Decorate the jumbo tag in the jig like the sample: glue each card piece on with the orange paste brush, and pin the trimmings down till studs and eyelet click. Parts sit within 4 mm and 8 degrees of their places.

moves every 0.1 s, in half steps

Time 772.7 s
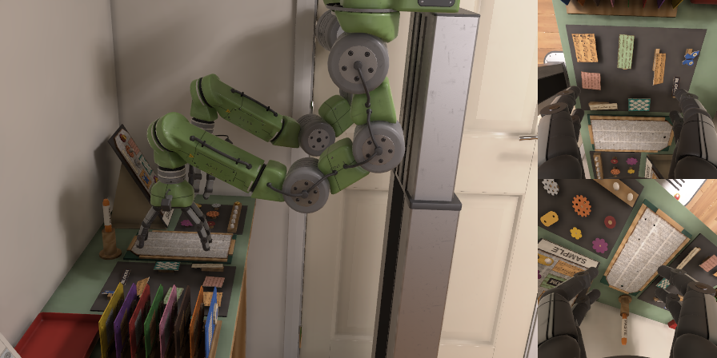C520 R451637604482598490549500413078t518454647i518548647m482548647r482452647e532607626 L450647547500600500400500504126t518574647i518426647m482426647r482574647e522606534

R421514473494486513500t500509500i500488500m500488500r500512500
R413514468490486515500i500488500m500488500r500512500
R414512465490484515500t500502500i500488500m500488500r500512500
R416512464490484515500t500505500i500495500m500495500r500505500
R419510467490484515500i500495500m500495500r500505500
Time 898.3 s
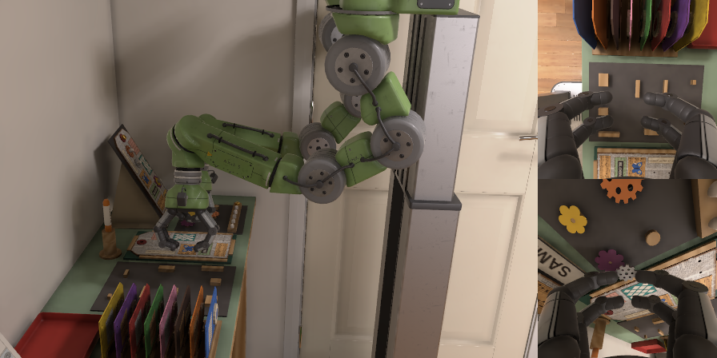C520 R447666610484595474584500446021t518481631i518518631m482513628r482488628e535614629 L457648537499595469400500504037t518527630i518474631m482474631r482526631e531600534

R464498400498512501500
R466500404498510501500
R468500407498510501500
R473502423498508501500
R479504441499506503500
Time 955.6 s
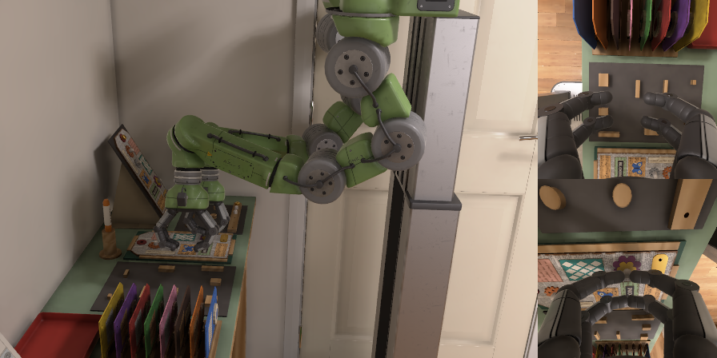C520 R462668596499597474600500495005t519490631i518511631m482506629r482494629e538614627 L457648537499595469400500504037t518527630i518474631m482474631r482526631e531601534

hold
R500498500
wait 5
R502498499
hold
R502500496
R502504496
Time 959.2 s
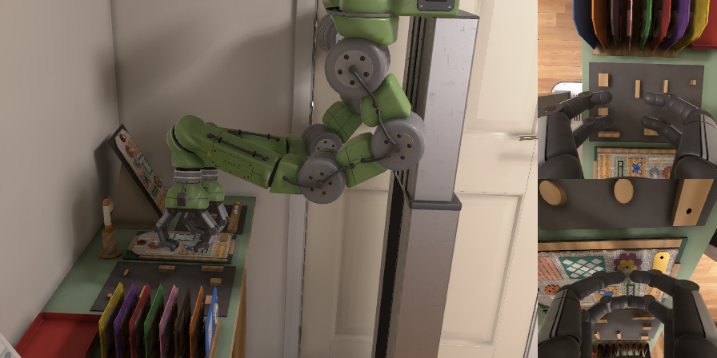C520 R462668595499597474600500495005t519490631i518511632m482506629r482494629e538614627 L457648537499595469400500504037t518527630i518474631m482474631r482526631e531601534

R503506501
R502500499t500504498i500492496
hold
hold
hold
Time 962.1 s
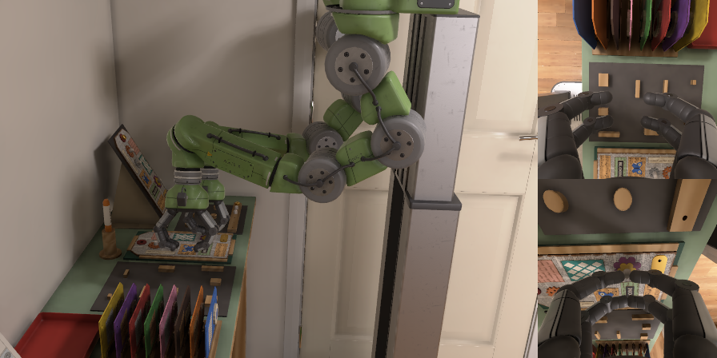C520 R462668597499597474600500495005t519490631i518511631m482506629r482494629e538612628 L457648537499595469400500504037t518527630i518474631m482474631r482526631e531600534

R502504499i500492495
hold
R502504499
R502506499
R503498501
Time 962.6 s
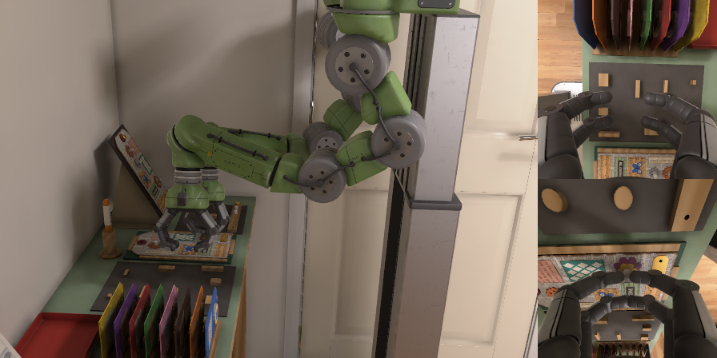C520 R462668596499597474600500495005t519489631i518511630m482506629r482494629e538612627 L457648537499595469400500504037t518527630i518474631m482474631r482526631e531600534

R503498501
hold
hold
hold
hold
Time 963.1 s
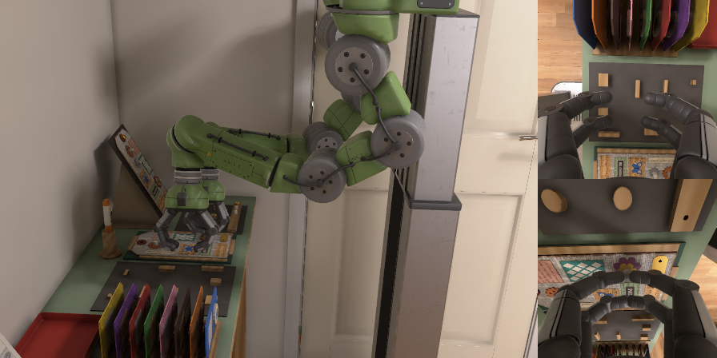C520 R462668596499597474600500495005t519490631i518510631m482506629r482494629e538612628 L457648537499595469400500504037t518527630i518474631m482474631r482526631e531600534

hold
R502496499
R502492499
hold
hold
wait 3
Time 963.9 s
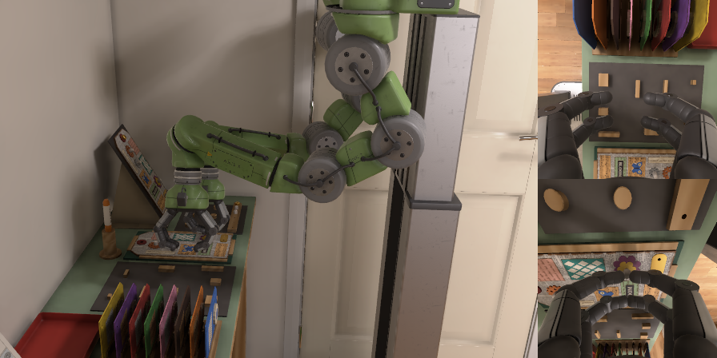C520 R462667596499597474600500495005t519490631i518510631m482506629r482494629e538612627 L457648537499595469400500504037t518527630i518474631m482474631r482526631e531600534

hold
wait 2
R504502502
hold
hold
R500502500
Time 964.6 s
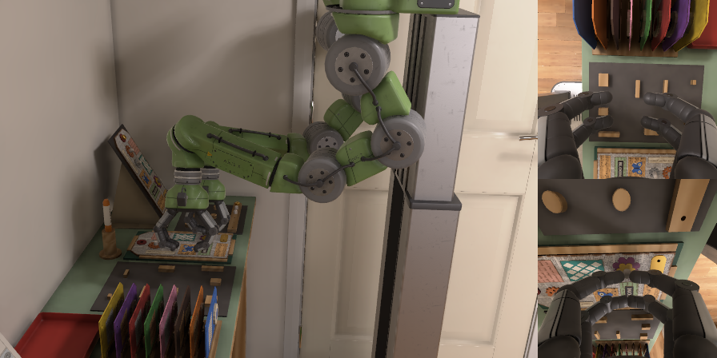C520 R463668597499597474600500495005t519489631i518510631m482506629r482494629e539612628 L457648537499595469400500504037t518527630i518474631m482474631r482526631e531600534

R500504500
R501504502
hold
R502500499
hold
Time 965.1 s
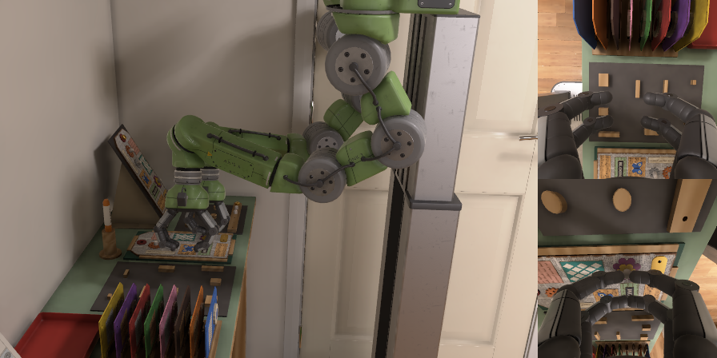C520 R462668597499597474600500495005t519489631i518510631m482506629r482494629e539612628 L457648537499595469400500504037t518527630i518474631m482474631r482526631e531600534

hold
hold
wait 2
R500498500
R500496500
Ri500493497
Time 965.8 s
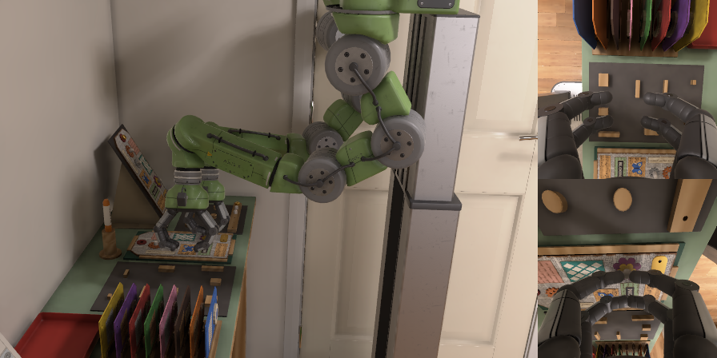C520 R462668597499597474600500495005t519489631i518510631m482506629r482494629e538612628 L457648537499595469400500504037t518527630i518474631m482474631r482526631e531600534

hold
R503498501
hold
hold
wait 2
R501498497
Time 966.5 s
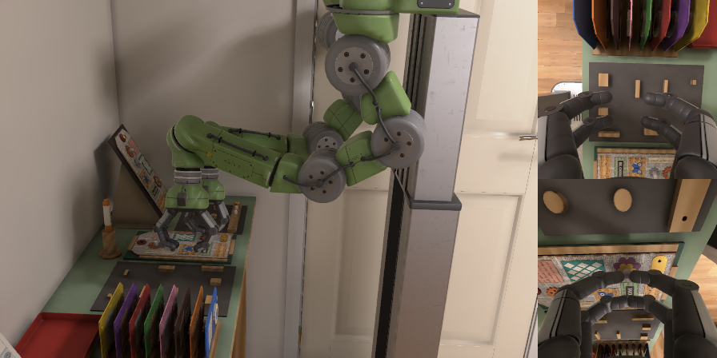C520 R462668597499597474600500495005t519489631i518510631m482506629r482494629e539612628 L457648537499595469400500504037t518527630i518474631m482474631r482526631e531600534

R500496493
hold
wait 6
R502500499
R503502498
hold
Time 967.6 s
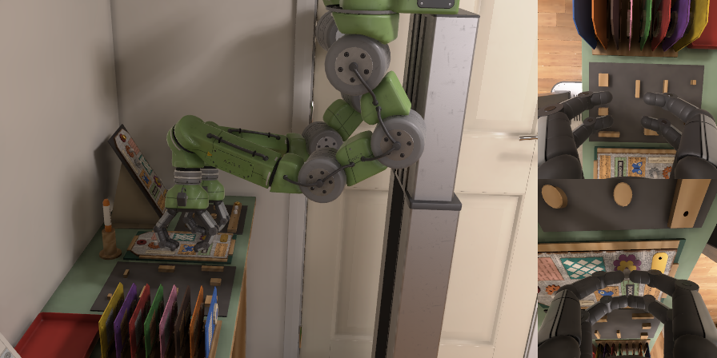C520 R462668596499597474600500495005t519489631i518510631m482506629r482494629e538612627 L457648537499595469400500504037t518527630i518474631m482474631r482526631e531600534

hold
R502500499
R502504499
hold
R502498499
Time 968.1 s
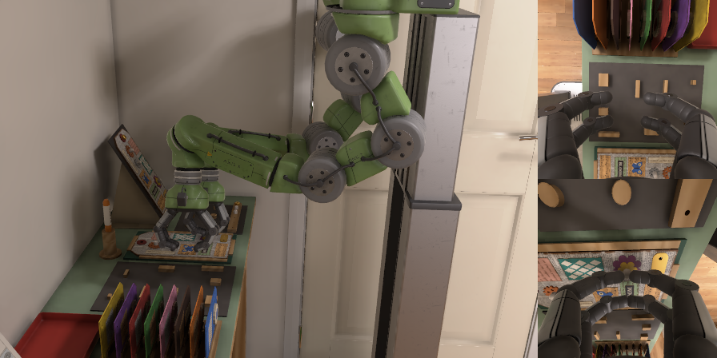C520 R462668595499597474600500495005t519489631i518510631m482506629r482494629e538612627 L457648537499595469400500504037t518527630i518474631m482474631r482526631e531600534

hold
hold
R501500502
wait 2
R502498499
R502494499
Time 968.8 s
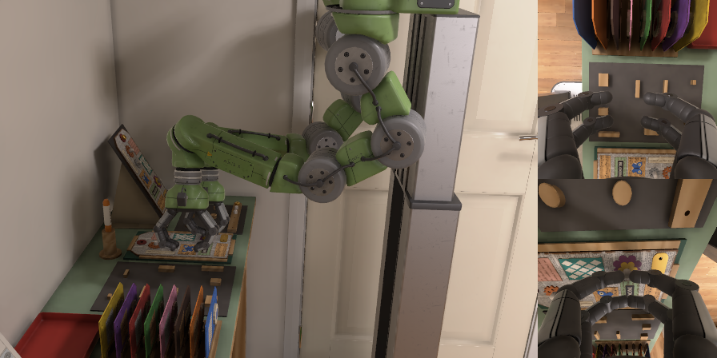C520 R462668595499597474600500495005t519489631i518510631m482506629r482494629e538612627 L457648537499595469400500504037t518527630i518474631m482474631r482526631e531600534

R502492499
hold
hold
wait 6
R503500498
R504502500
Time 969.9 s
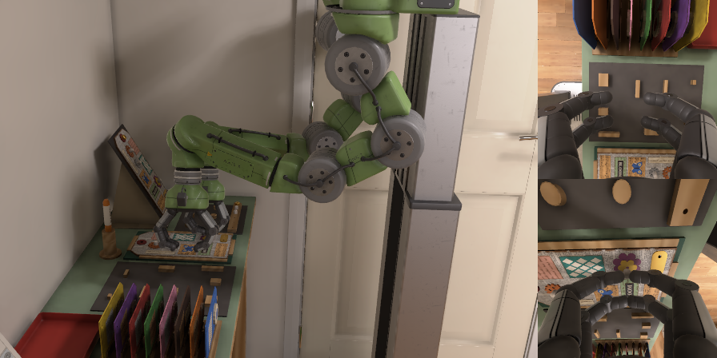C520 R462667595499597474600500495005t519489631i518510631m482506629r482494629e538612627 L457648537499595469400500504037t518527630i518474631m482474631r482526631e531600534

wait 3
R502500499
hold
R503502501
hold
hold
R502500499
hold
hold
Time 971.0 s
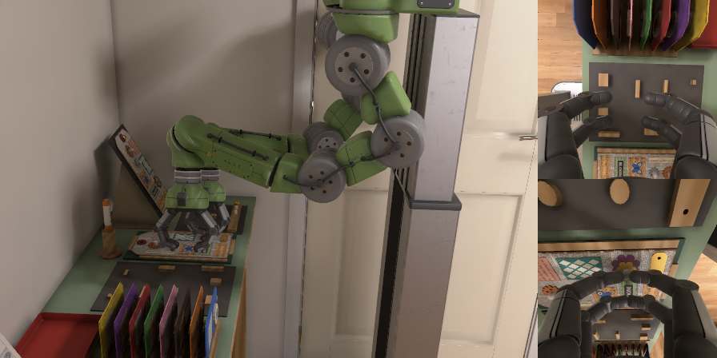C520 R463668595499597474600500495005t519489631i518510631m482506629r482494629e539612627 L457648537499595469400500504037t518527630i518474631m482474631r482526631e531600534

hold
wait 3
R501500502
R499500503
R500500504
R500500504
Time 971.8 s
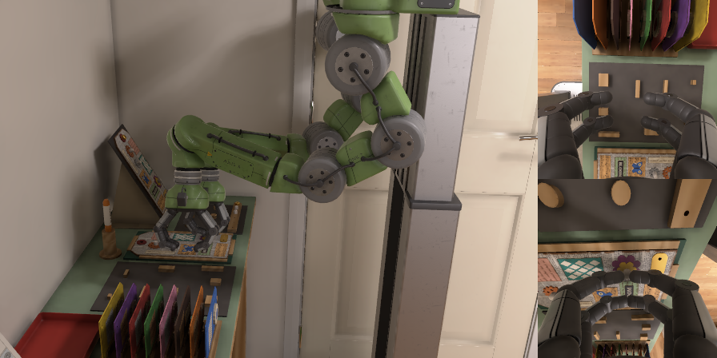C520 R462668596499597474600500495005t519489631i518510631m482506629r482494629e539612627 L457648537499595469400500504037t518527630i518474631m482474631r482526631e531600534

hold
R501498502
R501498502
hold
hold
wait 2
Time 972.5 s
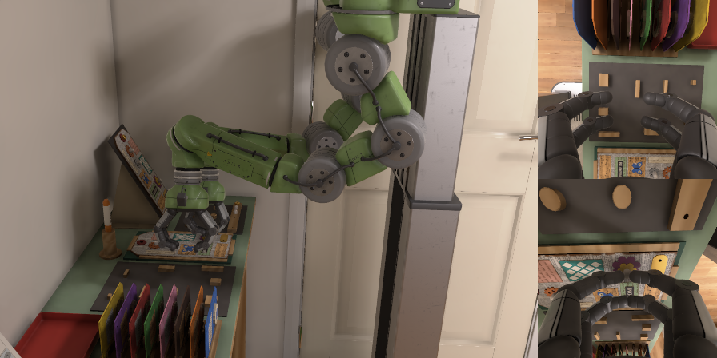C520 R462668596499597474600500495005t519489631i518510631m482506629r482494629e539612627 L457648537499595469400500504037t518527630i518474631m482474631r482526631e531600534

R502490499
R502482499
R503478501
R508482502t500506497
R521488504
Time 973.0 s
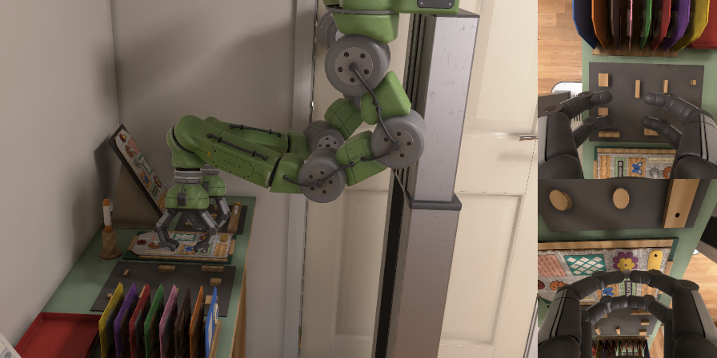C520 R463664596499596474600500495005t519490631i518511631m482506629r482494629e539611628 L457648537499595469400500504037t518527630i518474631m482474631r482526631e531600534

R536496509
R547502512
R547506512
R536514509
R523518507
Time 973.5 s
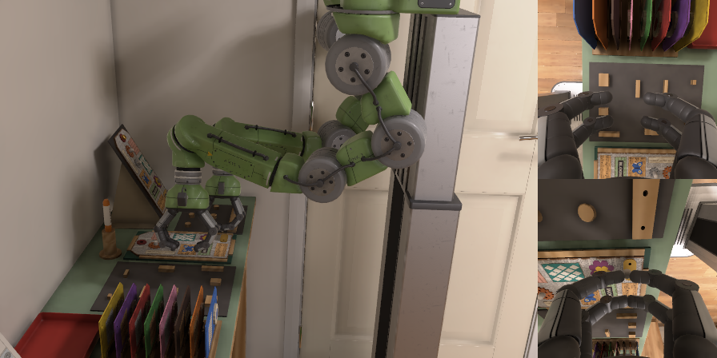C520 R473666599499597474600500495005t519490632i518511631m482506629r482494629e549612629 L458648537499595469400500504037t518527630i518474631m482474631r482526631e531600534

R511512503
hold
hold
hold
hold
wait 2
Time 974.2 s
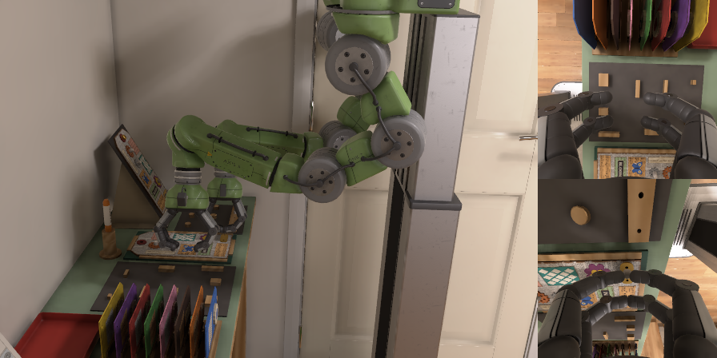C520 R474667599499597474600500495005t519490632i518511631m482506629r482494629e550612630 L457648537499595469400500504037t518527630i518474631m482474631r482526631e531600534

R502502499
hold
R502504499
R502504499
R502504499
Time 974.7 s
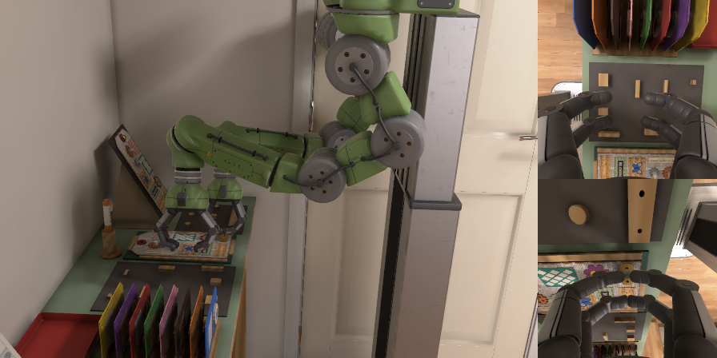C520 R474668599499597474600500495005t519490631i518511631m482506629r482494629e550612630 L457648537499595469400500504037t518527630i518474631m482474631r482526631e531600534

R502504499
R500506500
R503498501
R503498501
hold
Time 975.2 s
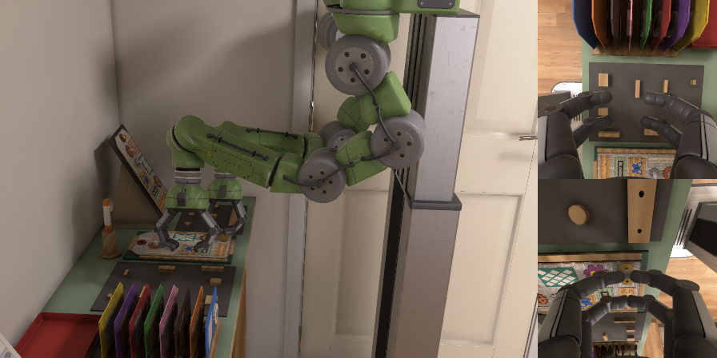C520 R474668599499597474600500495005t519490631i518511631m482506629r482494629e550612630 L457648537499595469400500504037t518527630i518474631m482474631r482526631e531600534

hold
hold
hold
R502496499
R502492499
hold
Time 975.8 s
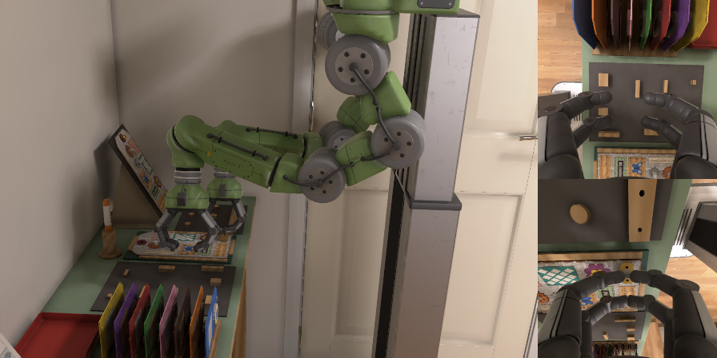C520 R473667599499597474600500495005t519490631i518511631m482506629r482494629e550612630 L457648537499595469400500504037t518527630i518474631m482474631r482526631e531600534

hold
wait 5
R501500502
R499502503
R501504502
R503504501
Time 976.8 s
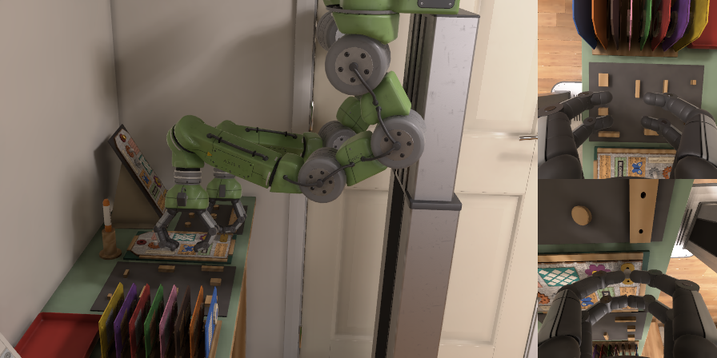C520 R473668599499597474600500495005t519490631i518511631m482506629r482494629e549612630 L457648537499595469400500504037t518527630i518474631m482474631r482526631e531600534

R503504501
R502504499
R502504499
hold
R503502501
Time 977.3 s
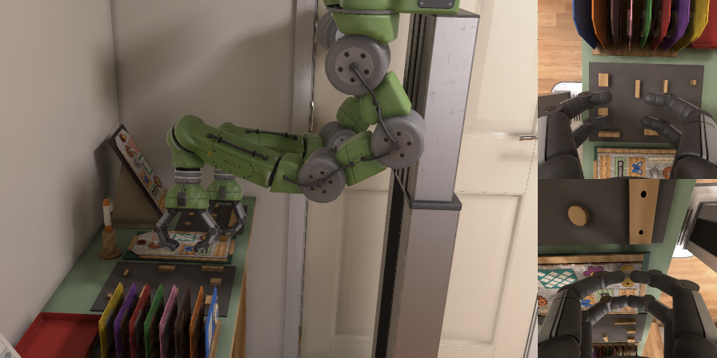C520 R473669599499596474600500495005t519490631i518511631m482506629r482494629e550612630 L457648537499595469400500504037t518527630i518474631m482474631r482526631e531600534

R503504501
R503506501
R503506501
R503506501
R503498501
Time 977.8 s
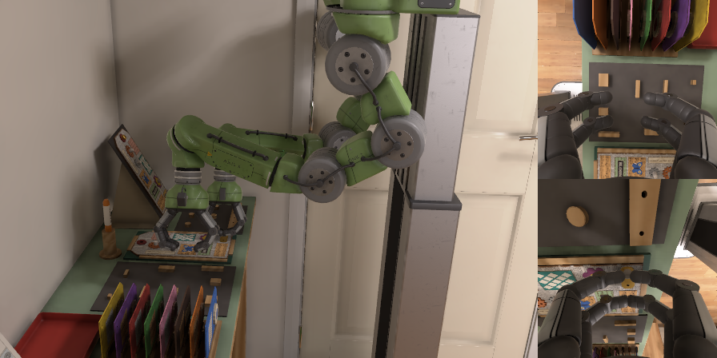C520 R473670599499597474600500495005t519490631i518511631m482506629r482494629e550613630 L457648537499595469400500504037t518527630i518474631m482474631r482526631e531600534

R503498501
hold
hold
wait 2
Rt500503497i500494497m500497498r500503498
R502496499t500501499i500498499m500499499r500501499
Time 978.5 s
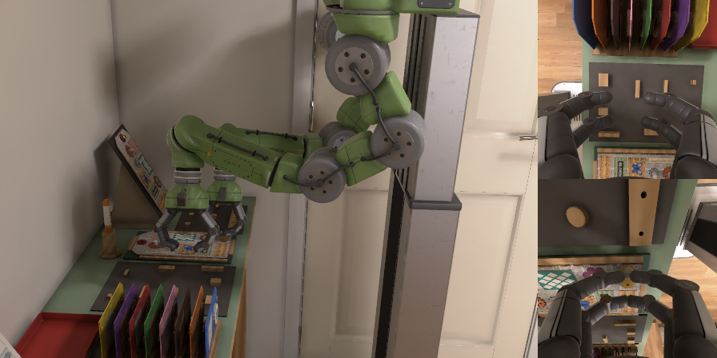C520 R473670599499597474600500495005t519490631i518511632m482506629r482494629e550613630 L457648537499595469400500504037t518527630i518474631m482474631r482526631e531600534

Rt500499500i500501500m500501500r500499500
Rt500499500i500502500m500501500r500499500
R500486500t500497500i500503500m500502500r500498500
R497478499500504500500m500504500r500496500
R484484496503520501500t500493500i500507500m500509501r500491501
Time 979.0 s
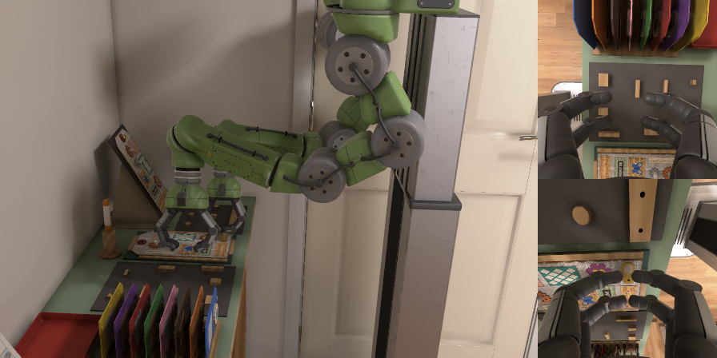C520 R473667599498597474600500493011t519487631i518514632m482510629r482490630e549612630 L457648537499595469400500504037t518527630i518474631m482474631r482526631e531600534

R468496489504538500500t500491500i500509499m500512501r500488501
R454506485506552499500i500506499
R449510484506556499500t500497499
R457512486504546500500
R472512491503532501500r500499500
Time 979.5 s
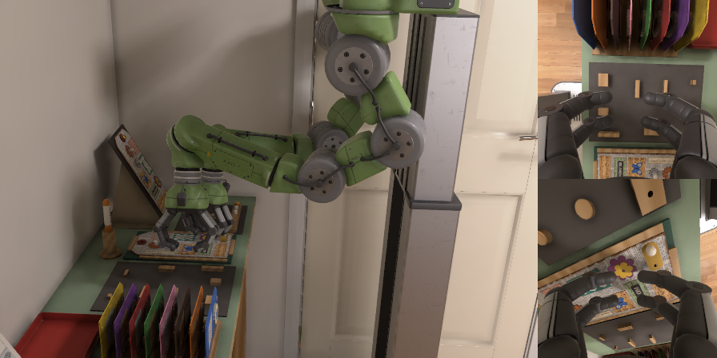C520 R461669596491598481589499453026t519479630i518521631m482520630r482480631e542612628 L457648537499595469400500504037t518527630i518474631m482474631r482526631e531600534

R488508496501518502500
hold
hold
hold
hold
hold
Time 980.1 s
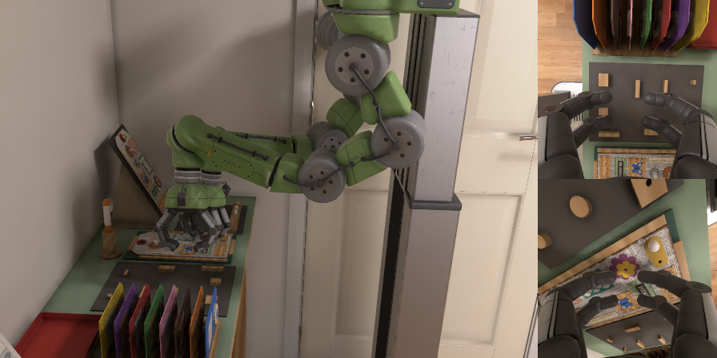C520 R460670595489598482586500449026t519479630i518521631m482521631r482479631e541612628 L457648537499595469400500504037t518527630i518474631m482474631r482526631e531600534

hold
R501502502
R502506503
R502506503
R501504502
R500504500
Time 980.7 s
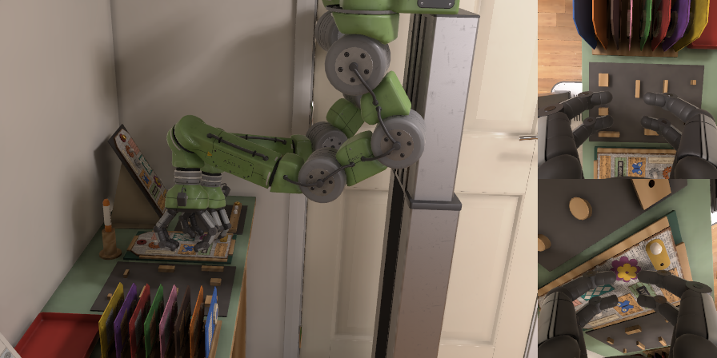C520 R460671596489598482586500449026t519479630i518521631m482521631r482479631e541612628 L457648537499595469400500504037t518527630i518474631m482474631r482526631e531600534

hold
hold
Rt500503500i500497500m500497500r500503500
Rt500505500i500495500m500495500r500505500
Ri500495500r500505500
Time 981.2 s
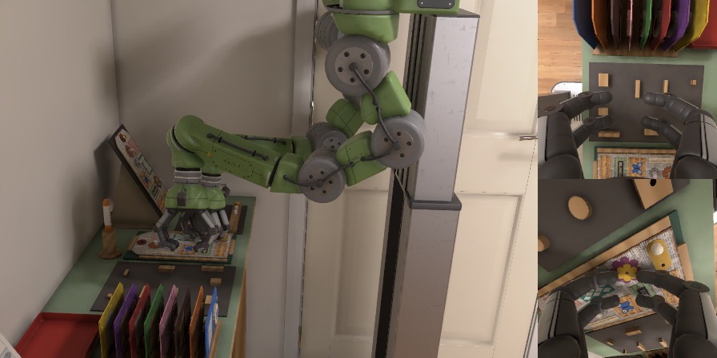C520 R460671596489598482586500449021t519482631i518519631m482517631r482482631e541612628 L457648537499595469400500504037t518527630i518474631m482474631r482526631e531600534

Rt500499500i500499500m500499500r500501500
Rt500501498i500496497m500498498r500502498
Ri500495497m500498498r500502498
Rt500503499i500495498m500497499r500503499
hold
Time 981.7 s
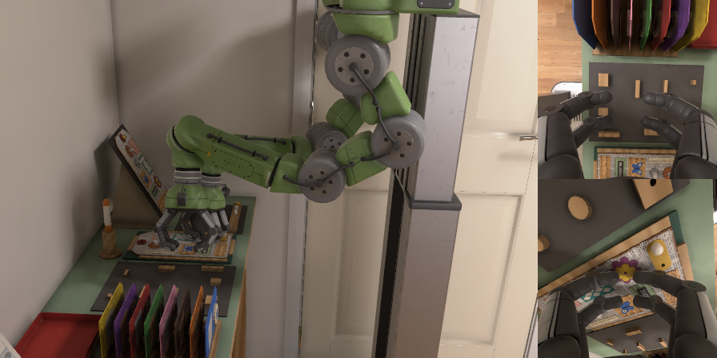C520 R460671596489598482586500449015t519483629i518514629m482514629r482486629e541612628 L457648537499595469400500504037t518527630i518474631m482474631r482526631e531600534

Rt500502500i500498500m500498500r500502500
Rt500499501i500501501m500501501r500499501
Rt500501500i500498500m500498500r500502500
Rt500502500i500497500m500497500r500503500
Rr500503499
Rt500502499r500502499
Rt500500501i500503501m500503501r500497501
Ri500504502
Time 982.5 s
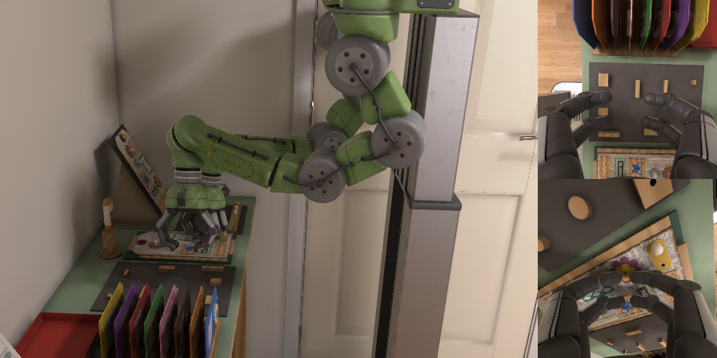C520 R460671596489598482586500449009t519486629i518511629m482511629r482489629e541612628 L457648537499595469400500504037t518527630i518474631m482474631r482526631e531600534

R503498501r500496502
Rt500494501i500507501m500507501r500493501
R503498501
Rt500496500i500506500r500496500
Rt500498500i500503500
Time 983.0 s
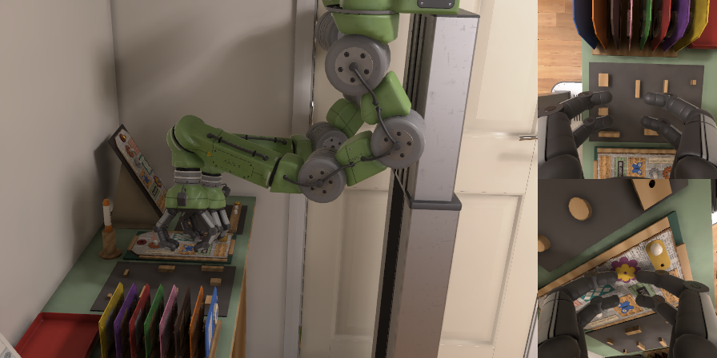C520 R460671596489598482586500449022t519481631i518519631m482519631r482481631e541612628 L457648537499595469400500504037t518527630i518474631m482474631r482526631e531600534

Ri500501500
Ri500499500
Ri500499500
R499500503t500501500
hold
R498502501
R500502500
